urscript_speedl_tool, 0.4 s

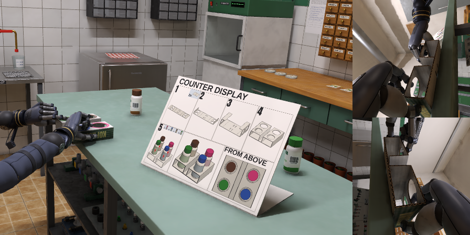R -266 472 1360, 67 34 66, -42 -56 71, 20, tips 15 22 125, 15 71 125, 6 43 74, -10 40 66, -21 39 59. L -395 473 1458, 94 14 31, -33 59 74, 23, tips 13 -20 124, 16 -72 125, 6 -44 74, -10 -40 66, -22 -39 59. Base. Camera 510, 2 29 96, 100 -6 0

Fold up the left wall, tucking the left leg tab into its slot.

speedl(in_tool([0.000, 0.000, 0.000, 0.00, 0.00, 0.00]), a=5) # right
rq_move(242) # right
set_thumb([0.000, 0.000, 0.000]) # right
set_index([-0.002, 0.001, 0.002]) # right
set_middle([0.000, 0.000, 0.000]) # right
set_ring([0.000, 0.000, 0.000]) # right
set_little([0.000, 0.000, 0.000]) # right
speedl(in_tool([0.001, -0.003, 0.000, 0.00, 0.00, 0.00]), a=5) # left
rq_move(237) # left
set_thumb([0.005, -0.006, -0.002]) # left
set_index([0.000, 0.000, 0.000]) # left
set_middle([0.000, 0.000, 0.000]) # left
set_ring([0.000, 0.000, 0.000]) # left
set_little([0.000, 0.000, 0.000]) # left
set_base([0.000, 0.000, 0.000])
